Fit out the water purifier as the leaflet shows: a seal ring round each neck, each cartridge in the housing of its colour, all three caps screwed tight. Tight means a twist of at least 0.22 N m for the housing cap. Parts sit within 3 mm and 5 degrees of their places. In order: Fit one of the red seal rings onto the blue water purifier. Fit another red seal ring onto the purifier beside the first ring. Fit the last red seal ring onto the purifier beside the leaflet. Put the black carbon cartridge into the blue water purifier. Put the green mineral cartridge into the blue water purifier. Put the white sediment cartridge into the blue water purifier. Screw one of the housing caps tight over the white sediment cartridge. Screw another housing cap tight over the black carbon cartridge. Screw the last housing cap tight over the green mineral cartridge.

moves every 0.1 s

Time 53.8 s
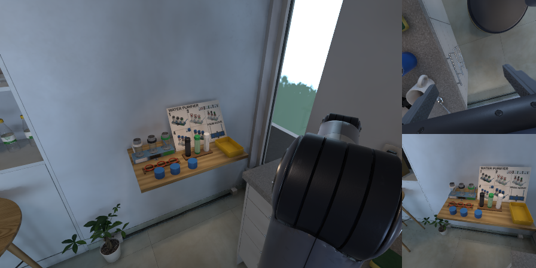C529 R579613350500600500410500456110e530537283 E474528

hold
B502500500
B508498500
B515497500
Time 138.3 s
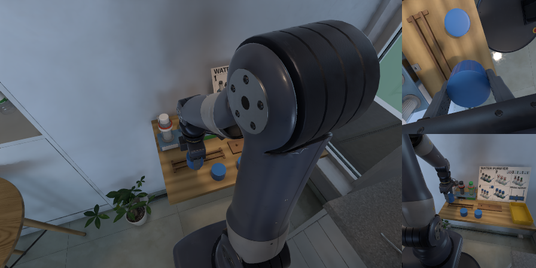C549 R494641343500600501527501404057e520525286 E483550

R500470503500481500500
R497471506500481500500
R494473509500482500500
R491477514500482500500
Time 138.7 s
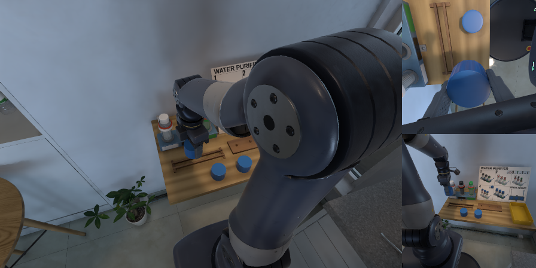C549 R493628345500600501553501415057e523525280 E483550

R488481519500481500500
R486486522500481500500
R484490524500481500500
R483494525500481500500
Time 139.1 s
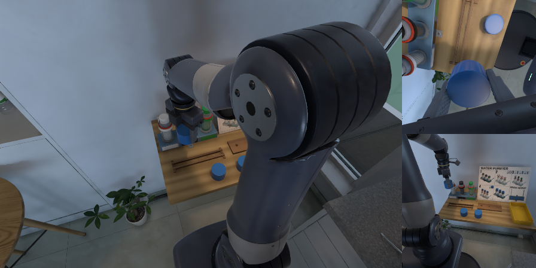C549 R487622355500600500576500434057e520526286 E483550

R483497525500481500500
R484498525500482500500
R484498525500482500500
R484499525501481500500
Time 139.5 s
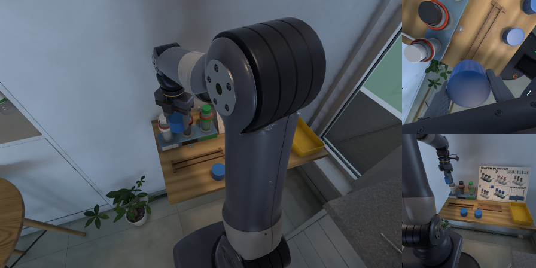C549 R479621366500600500591500459057e514529297 E483550

R484499525501481501500
R484499525500482501500
R484499524500482500500
R483500525501481500500
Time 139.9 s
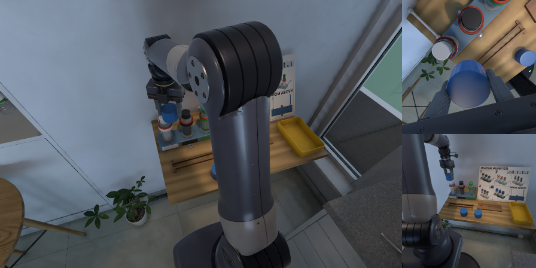C549 R472620377500600500599500487057e508533307 E483550

R484502524501481500500
R485507522500481500500
R487512520500482501500
R490519515500487501500
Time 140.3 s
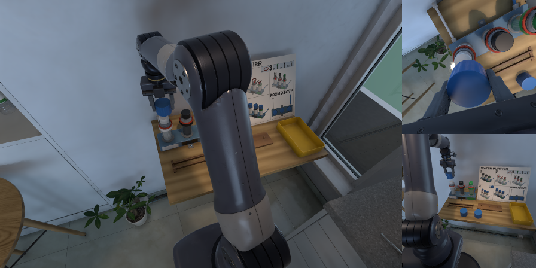C549 R465624387500600500599500516057e503540316 E483550

R495524508501493500500
R498524503501497500500
R500520500
R501515499
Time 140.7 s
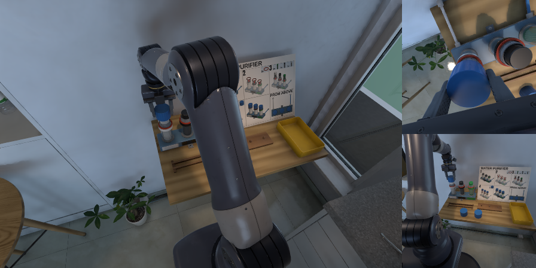C549 R463633390500600500597500522057e500544321 E483550

R501510499
R501505499
R502501499
hold
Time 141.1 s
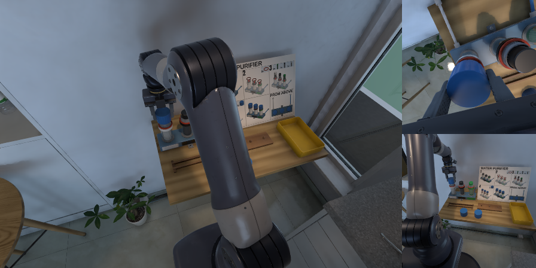C549 R463637390500600500598500522057e500544321 E483550

hold
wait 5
R501500498
hold
R501502498
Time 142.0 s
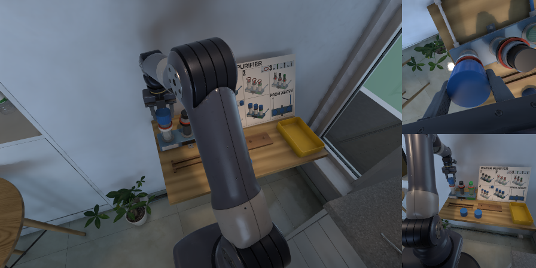C549 R463637389500600500598500522057e500544321 E483550

R501503498
R501504499
R501505499
R502505499
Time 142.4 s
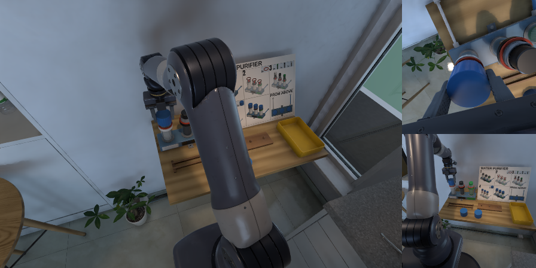C549 R463639389500600500598500522057e500544322 E483550

R502505499
R501505499
R502506498
R502507498
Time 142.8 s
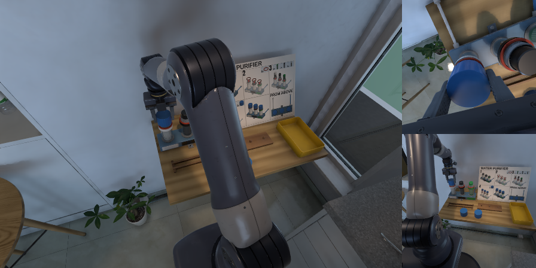C549 R463640389500600501598500522057e500545322 E483550

R502508498
hold
hold
R502505498499508500500
R502504498499516500500
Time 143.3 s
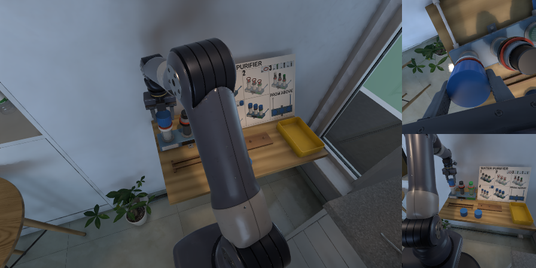C549 R463640390499600501598500517057e500545322 E483550

R502503498499519500500
R502503498499519500500
R502503498499519500500
R502503498499519500500
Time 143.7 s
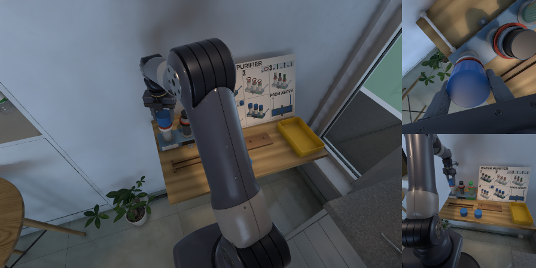C549 R463640389500600501599500489057e500545322 E483550

R502503498499519500500
R502503498499519500500
R502503498499519500500
R502503498499519500500
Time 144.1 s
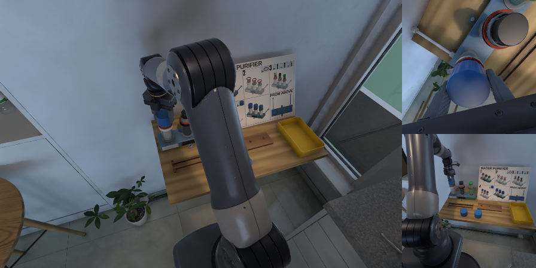C549 R463640389500600501594500465057e500545322 E483550

R502503498499519500500
R502503498499519501500
R502503498499519501500
R503503498499519500500
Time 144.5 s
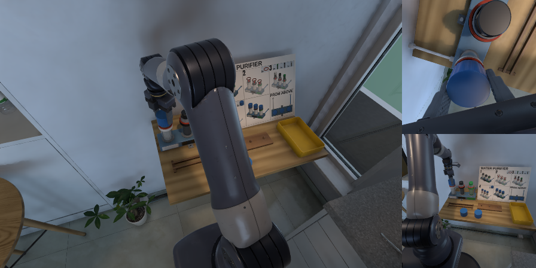C549 R463640389500600501578501437057e500545322 E483550

R503504498499520500500
R503504498499520500500
R503504498500519500500
R503504498500519500500
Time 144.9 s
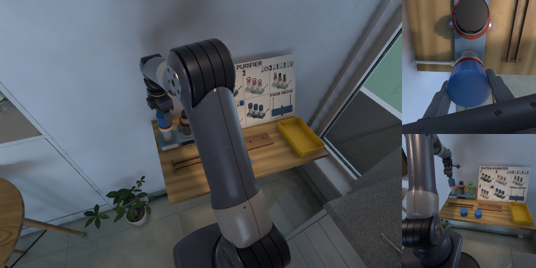C549 R463640389500600501557501418057e500545322 E483550

R503504498499519500500
R503504498499519500500
R503504498499519500500
R503504498499519500500
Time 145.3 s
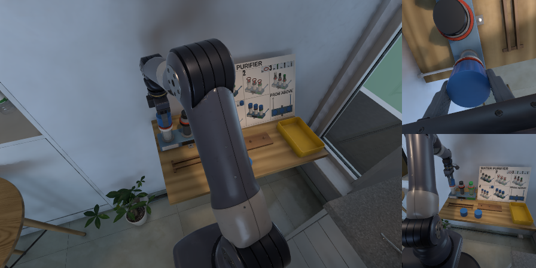C549 R463640390500600501531501405057e500545322 E483550

R503504498499519500500
R503504498499519500500
R503504498499519500500
R503504498499519500500
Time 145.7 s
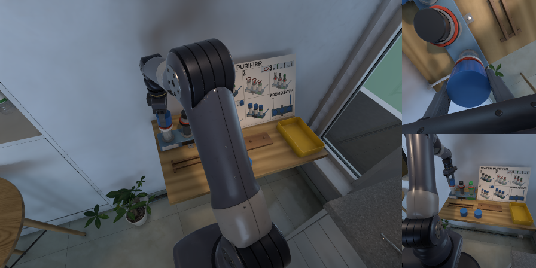C549 R463640390500600501503501400057e499545322 E483550

R503504498499519500500
R503504498499518500500
R503504498500511500500
hold
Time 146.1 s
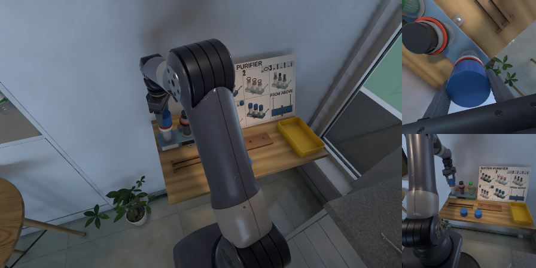C549 R463641390500600501480501402057e499545322 E483550

R503504498499501500500
hold
hold
R503504498500508500500
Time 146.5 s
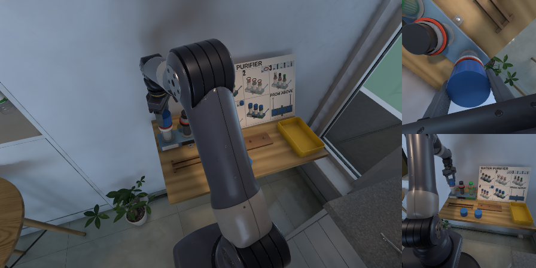C549 R463641390500600501478501403057e499545322 E483550

R503504498500515500500
R503504498499518500500
R503504498499519500500
R503504498499518500500
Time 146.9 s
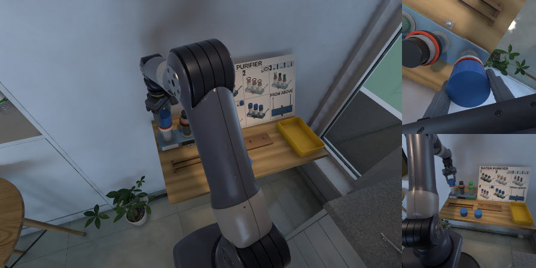C549 R463641390500600501453501412057e499545322 E483550

R503504497499518500500
R503504497499518500500
R503504497499518500500
R503504497499519500500
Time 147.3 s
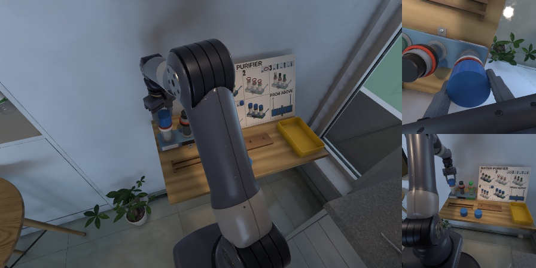C549 R463641390500600500431500428057e499545322 E483550

R503504497499518500500
R503504497499518500500
R503504497500518500500
R503504497500518500500
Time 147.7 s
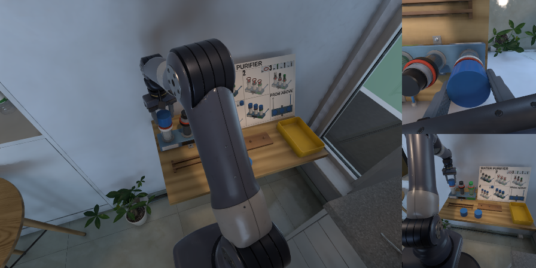C549 R463641390500600501416500446057e499545322 E483550

R503504497499519500500
R503504497499519500500
R503504497499518500500
R502504497499518500500
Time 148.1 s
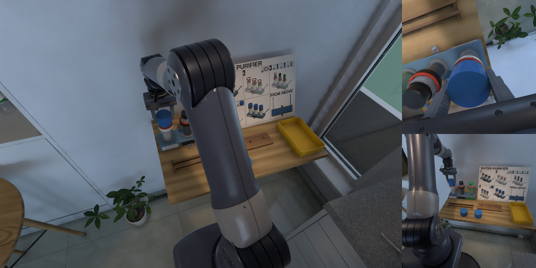C549 R463641390500600501403500475057e499545322 E483550

R502504497499518500500
R502504497499519500500
R502504497499518500500
R502504497499518500500
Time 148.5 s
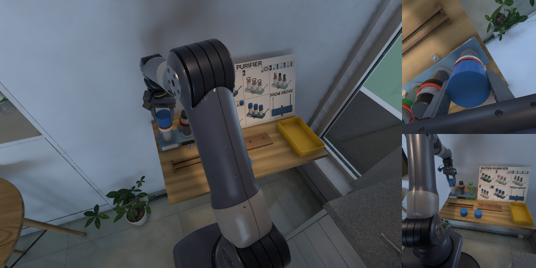C549 R463641390500600501400500502057e499545322 E483550

R502504497499518500500
R502504497499518500500
R502504497499519500500
R502504497499519501500
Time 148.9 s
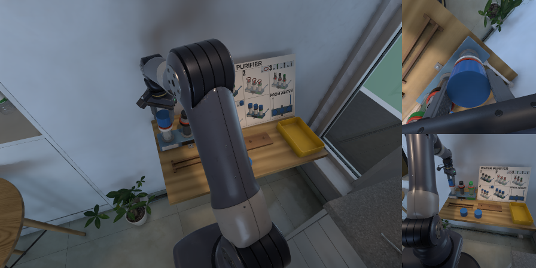C549 R463641390500600500404500529057e499545322 E483550

R502504497499518501500
R502504497499518500500
R502504497500518500500
R502504497500518500500
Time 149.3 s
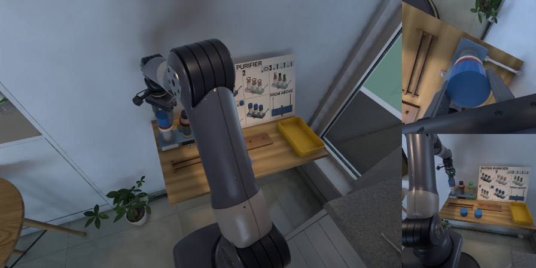C549 R463641390500600500414500551057e499545322 E483550

R502504497499519500500
R502504497499519500500
R502504497499517500500
R502504497499510500500
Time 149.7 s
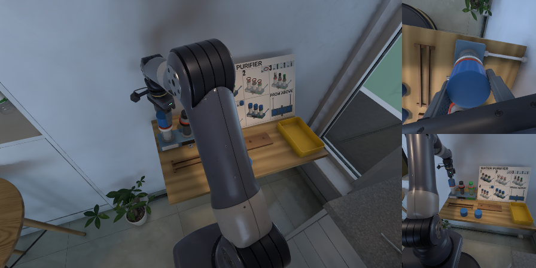C549 R463641390500600500431500572057e499545322 E483550

hold
R502504497500501500500
hold
hold
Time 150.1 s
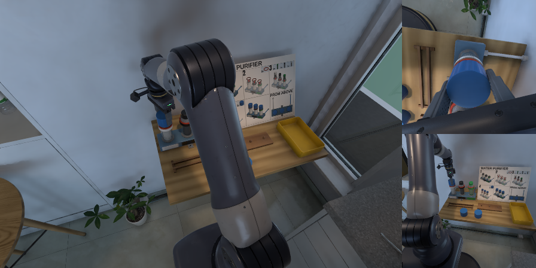C549 R463641390500600500433500574057e500545322 E483550

R502504497499508500500
R502503497499515500500
R502503497499517500500
R502503497499518500500
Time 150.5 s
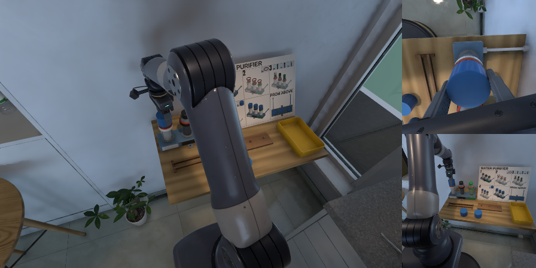C549 R464641390500600500450500587057e500545322 E483550

R502503497499518500500
R502503497499518500500
R502503497499518500500
R502503497499518500500
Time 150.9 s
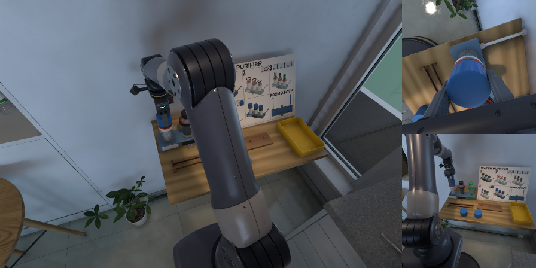C549 R464641390500600500475500597057e500545322 E483550

R502503497499518500500
R501503497499518500500
R501503497499518500500
R501503498500518501500
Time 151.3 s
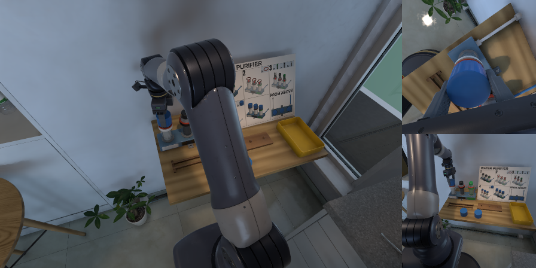C549 R464641390500600500502500600057e499545322 E483550

R501503498500518501500
R502503498499518500500
R502503498499517500500
R501503498499518500500
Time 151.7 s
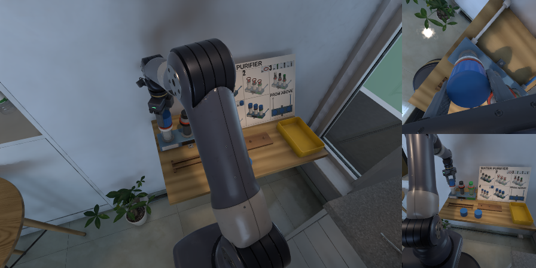C549 R464641390500600500525500597057e500545322 E483550

R501503498499518500500
R501503498499518500500
R501503498499518500500
R502503498499518500500
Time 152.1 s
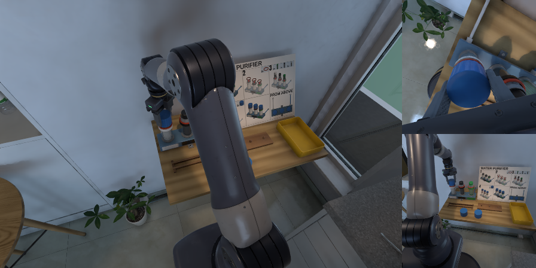C549 R463641390500600501553500585057e499545322 E483550

R502503498499518500500
R502503498499518500500
R502503498499518500500
R502503498499517500500
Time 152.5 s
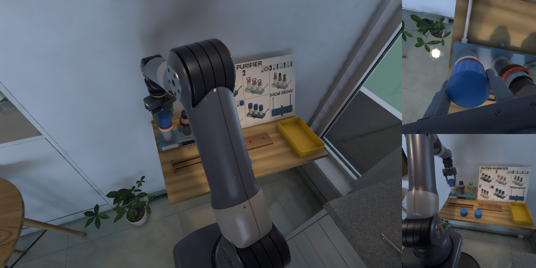C549 R464641390500600501573500568057e500545322 E483550

R502503498499511500500
hold
hold
R502502498
R502501498499500500514
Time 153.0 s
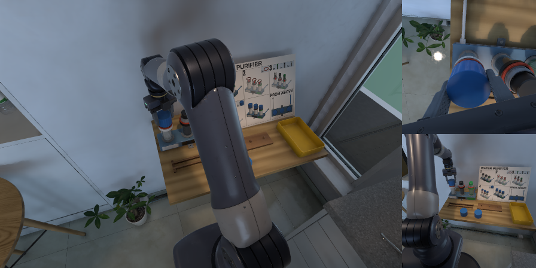C549 R464641389500600501578500563057e500545322 E483550

R502501498499500500513
R501500499
hold
R501499499500496500500
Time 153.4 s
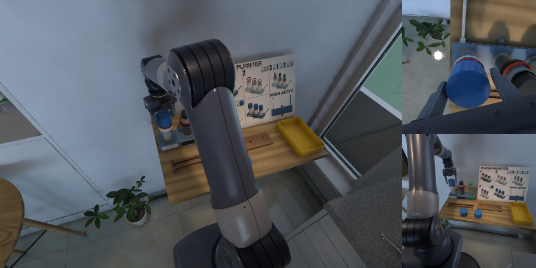C549 R464641389500600500578500563070e499545322 E483550

R501499499501478500500
R501499499501459501500
R501499499500451500500
R501500500500449500500
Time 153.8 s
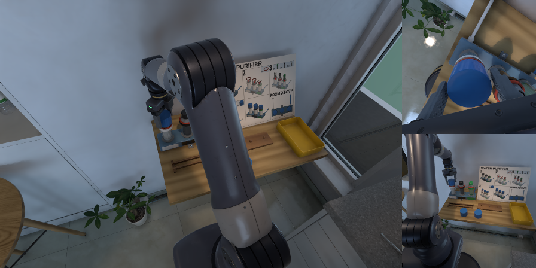C549 R464641389500600500536500593070e500545322 E483550

R501500499500449500500
R501499499500449500500
R501499499500449500500
R501499500500449500500
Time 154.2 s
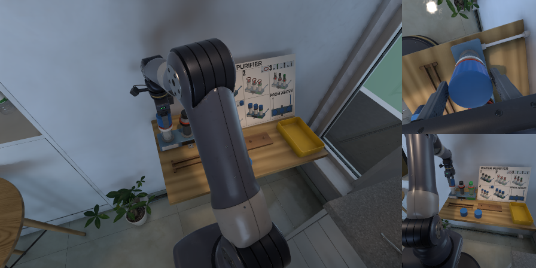C549 R464641389500600500460500592070e500545322 E483550

R501499500500449500500
R501499499500449500500
R501500499500449500500
R501499499500449500500
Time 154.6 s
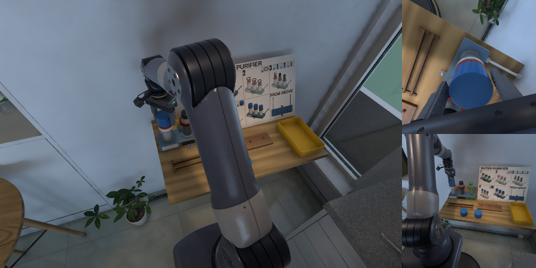C549 R464641389500600500407500538070e500545322 E483550

R501499499500449500500
R501499499500449500500
R501500499500449500500
R501500500500449500500
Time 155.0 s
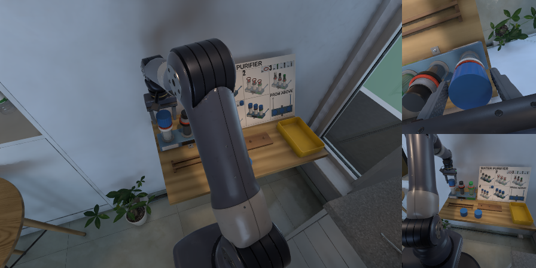C549 R464641389500600500408500462070e500545322 E483550

R501499500500449500500
R501499499500449500500
R501499499500449500500
R501499499500449500500
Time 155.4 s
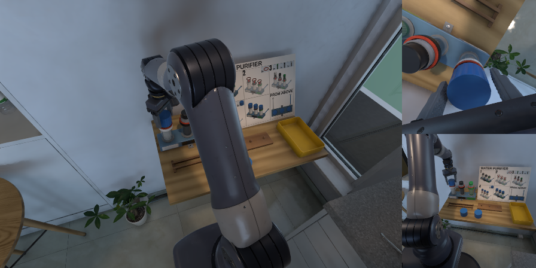C549 R464641389500600500453500412070e500545322 E483550

R501499499500449500500
R501499499501449500500
R501499500501449500500
R501499499500450500500
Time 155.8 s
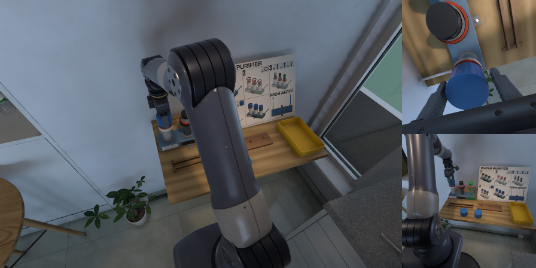C549 R464641389500600501528500404070e500545322 E483550

R501500499500450500500
R501499499500449500500
R501499500500449500500
R501499500500449500500
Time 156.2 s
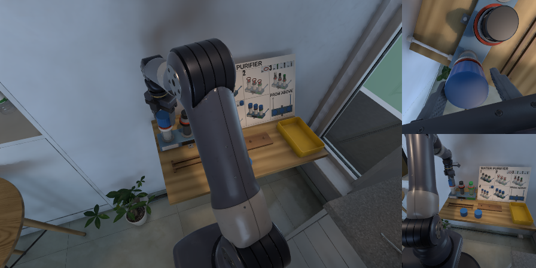C549 R464641389500600500592500460070e500545322 E483550

R501500499500449500500
R501499499500452500500
R501499499500471500500
R501499499500490501500
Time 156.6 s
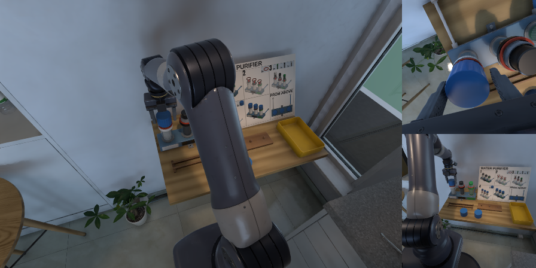C549 R464641389500600500597500523070e500545322 E483550

hold
R501499500500500500500
hold
hold
